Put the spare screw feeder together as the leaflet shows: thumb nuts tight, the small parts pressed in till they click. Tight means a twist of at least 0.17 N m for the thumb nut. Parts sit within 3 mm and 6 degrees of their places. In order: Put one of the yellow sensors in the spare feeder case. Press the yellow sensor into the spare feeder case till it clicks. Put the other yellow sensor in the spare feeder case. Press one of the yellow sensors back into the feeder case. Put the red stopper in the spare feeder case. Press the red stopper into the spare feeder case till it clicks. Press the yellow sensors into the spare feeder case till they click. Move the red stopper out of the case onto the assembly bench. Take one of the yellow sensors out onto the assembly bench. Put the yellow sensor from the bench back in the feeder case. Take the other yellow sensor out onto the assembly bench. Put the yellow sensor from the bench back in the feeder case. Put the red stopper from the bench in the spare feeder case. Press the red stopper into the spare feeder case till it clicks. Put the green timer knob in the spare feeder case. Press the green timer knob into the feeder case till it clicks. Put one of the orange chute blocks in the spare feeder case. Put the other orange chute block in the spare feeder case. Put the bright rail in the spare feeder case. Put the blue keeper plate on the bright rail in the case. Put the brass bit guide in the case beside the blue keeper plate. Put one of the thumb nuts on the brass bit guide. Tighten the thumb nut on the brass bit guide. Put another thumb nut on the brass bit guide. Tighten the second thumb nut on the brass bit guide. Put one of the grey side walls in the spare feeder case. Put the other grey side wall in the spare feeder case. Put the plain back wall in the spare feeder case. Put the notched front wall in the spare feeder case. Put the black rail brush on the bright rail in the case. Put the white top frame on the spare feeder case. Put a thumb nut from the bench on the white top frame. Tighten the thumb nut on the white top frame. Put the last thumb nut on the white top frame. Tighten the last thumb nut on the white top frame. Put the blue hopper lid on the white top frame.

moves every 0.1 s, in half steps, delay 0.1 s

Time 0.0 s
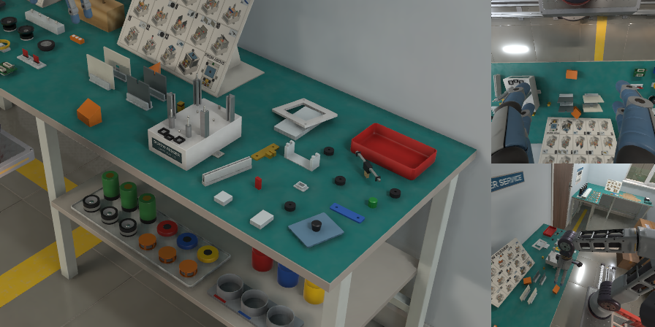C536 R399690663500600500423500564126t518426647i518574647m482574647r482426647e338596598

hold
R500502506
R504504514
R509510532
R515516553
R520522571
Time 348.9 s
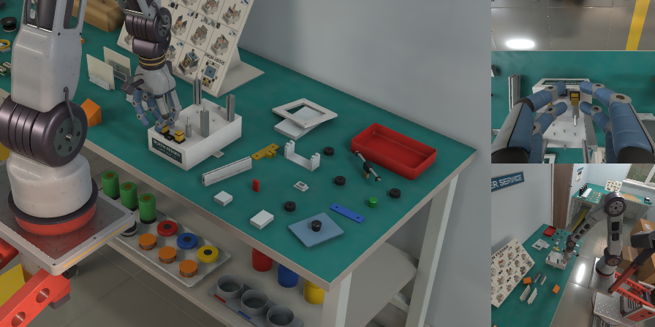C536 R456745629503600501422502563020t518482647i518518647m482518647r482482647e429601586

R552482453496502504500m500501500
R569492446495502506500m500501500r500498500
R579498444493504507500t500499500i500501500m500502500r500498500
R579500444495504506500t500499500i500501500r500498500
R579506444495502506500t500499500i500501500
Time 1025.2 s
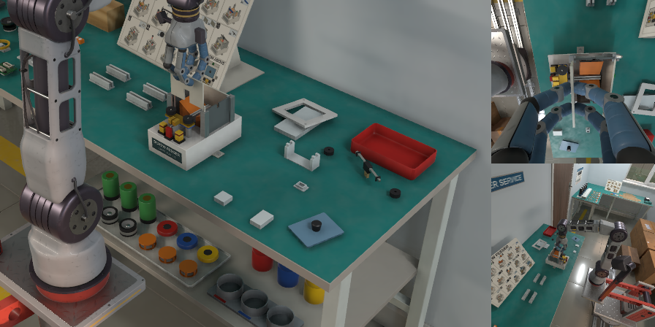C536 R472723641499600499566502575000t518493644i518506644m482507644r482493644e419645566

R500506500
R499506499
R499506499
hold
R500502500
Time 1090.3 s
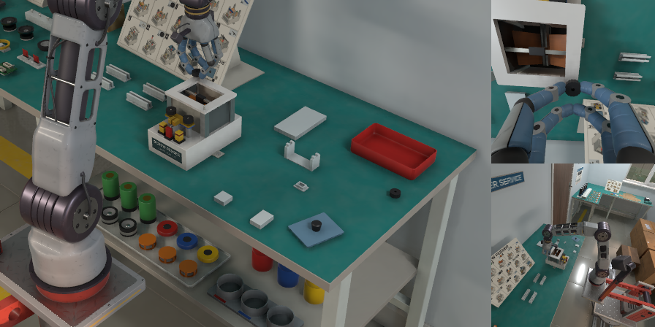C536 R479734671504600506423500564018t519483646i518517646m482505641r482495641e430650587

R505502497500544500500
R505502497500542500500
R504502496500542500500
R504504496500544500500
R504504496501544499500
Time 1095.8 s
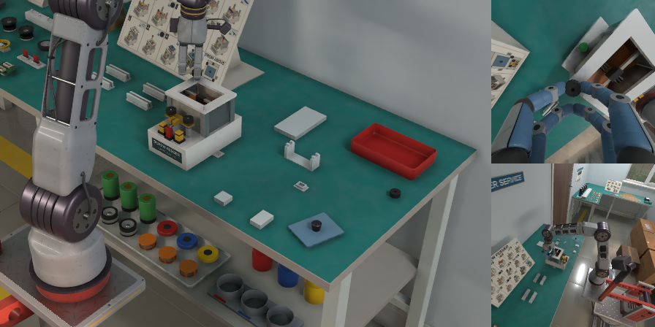C536 R472734668494600500494499400018t519483646i518517646m482505641r482495641e431650588

R500500503501520501500
R499500501
hold
hold
hold
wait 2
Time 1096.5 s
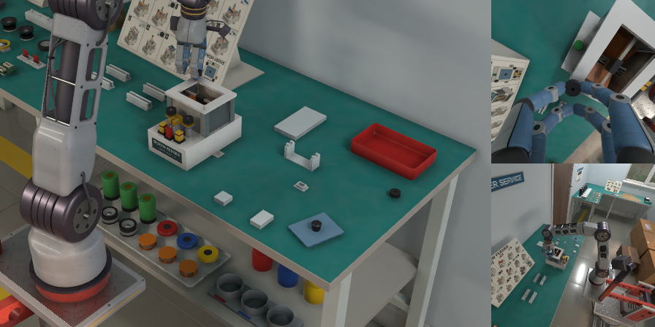C536 R472734668493600501483500402022t519481646i518519647m482507642r482493642e431650588

Ri501469484
Ri501469484
Rt500512495i501482492m500490495r500510495
Rt500501500i500498500m500499500r500501500
Rt500499500i500501500m500501500r500499500
hold
Rt500500499
Rt500499500i500500499m500501500r500499500
Rt500496500i500504500m500504500r500496500
Rt500492500i500507500m500512502r500488502
Rt500494500m500513503r500486503
Rt500498501i500503501m500512504r500488504
Ri500501500m500508503r500492503
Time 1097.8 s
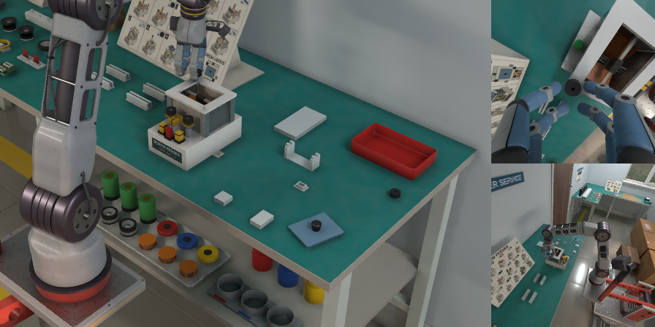C536 R472734668493600501483500402035t519474646i518525646m482518644r482481644e431650588

hold
Ri500499500
hold
Rm500501500r500499500
hold
R501500499500496500500
R503500497500490500500
R501500496500478500500
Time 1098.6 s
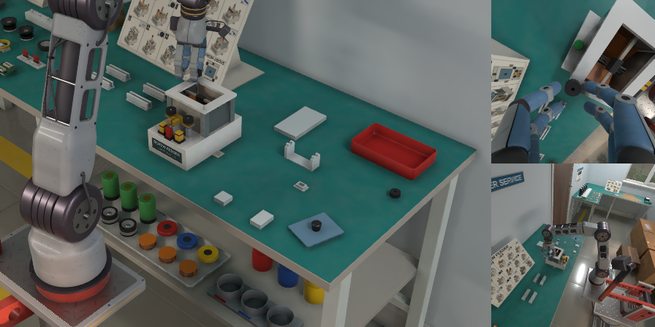C536 R472734668493600501484500401034t519475647i518525647m482525646r482475647e431650588

R501500496500468500500
R500500494500460500500
R500500494500458500500
R500500494500458500500
R501500493499458499500
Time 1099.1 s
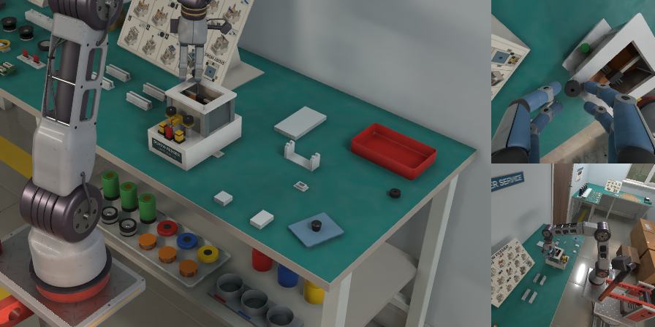C536 R472734667493600499514500401034t519475647i518525647m482525646r482475647e431650588

R502500494499456499500
R502500494500456500500
R501500496500458500500
R502500494500458500500
R502500494500458500500
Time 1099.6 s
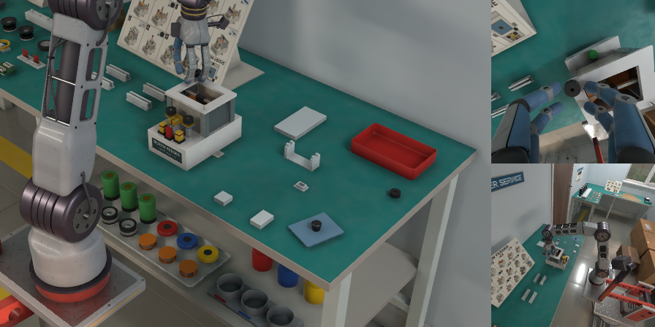C536 R473734665494600496549499413034t519475647i518525647m482525646r482475647e430650588

R504500496500458500500
R504500496500458500500
R504500496500458500500
R504500496500458500500
R505500497500458500500
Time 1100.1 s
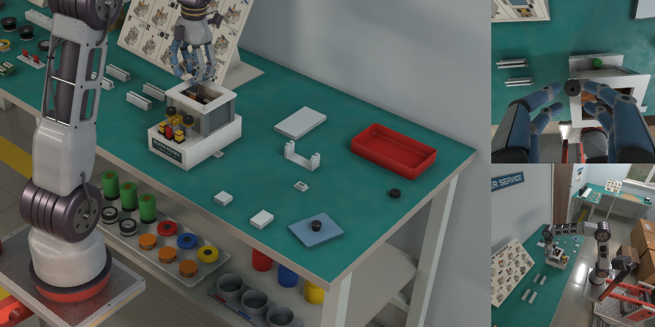C536 R474734664496600495577500436034t519475647i518525647m482525646r482475647e430650588

R505502497500458500500
R505500497500458500500
R504500498500456500500
R507500498500456500500
R507500498500458500500
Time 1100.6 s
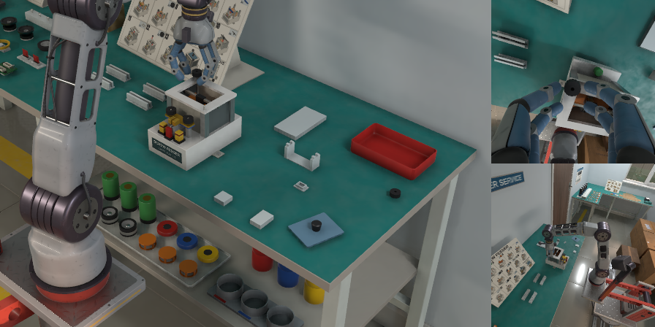C536 R475734663498600493595500469034t519475647i518525647m482525646r482475647e430650588

R507500498500458500500
R506500500500458500500
R507500501500458500500
R506500502500458500500
R504500501500458500500
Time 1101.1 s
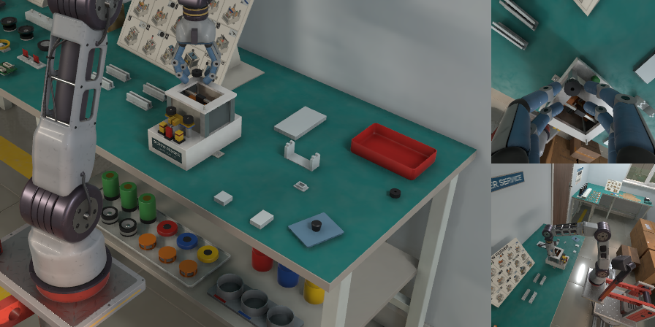C536 R477734663501600493600500505034t519475647i518525647m482525646r482475647e430650588

R504500501500458500500
R506498502500458500500
R506498502500458500500
R506498502500458500500
R506500502500458500500
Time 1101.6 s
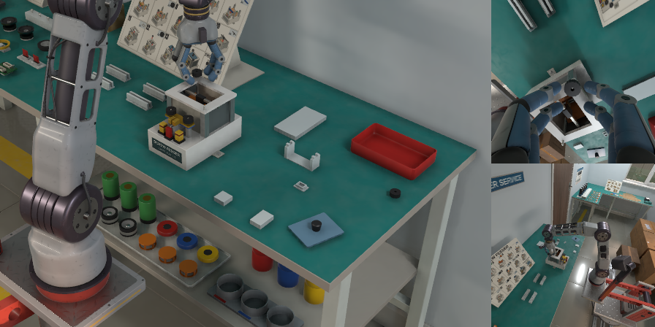C536 R478734664503600494591500541034t519475647i518525647m482525646r482475647e430650587

R504500504500456500500
R504500504500456500500
R504500504500458500500
R504500504500458500500
R504500504500458500500
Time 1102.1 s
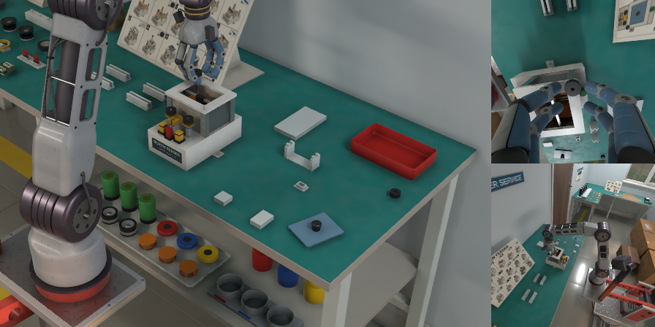C536 R479734665505600495570500571034t519475647i518525647m482525646r482475647e430650588

R504500504500458500500
R503500505500458500500
R503502505500458500500
R503502505500458500500
R502502504500458500500
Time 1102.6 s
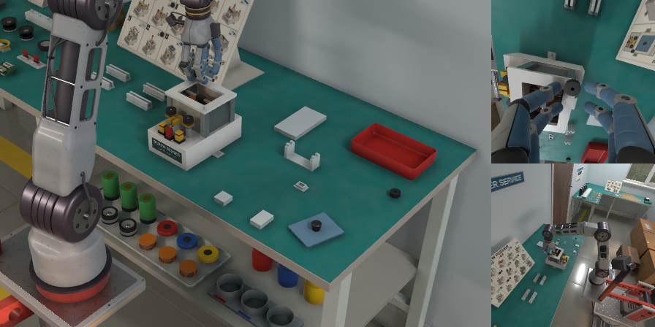C536 R480734666506600497539500592034t519475647i518525647m482525646r482475647e430650588

R500500506500458500500
R500500506500458500500
R502500507500458500500
R502500507500456500500
R501500508500456500500
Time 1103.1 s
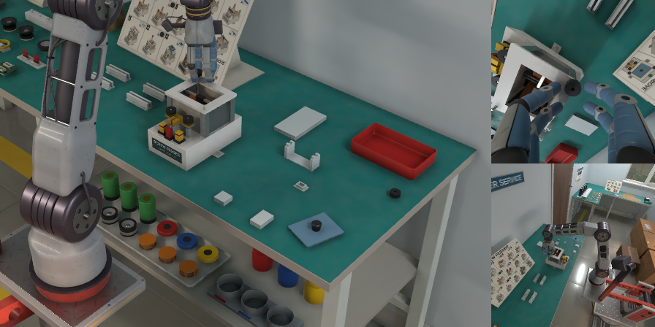C536 R481734667507600500504500600034t519475647i518525647m482525646r482475647e431650588

R499498507500458500500
R498498506500458500500
R499498504500458500500
R499500504500458500500
R498500506500458500500
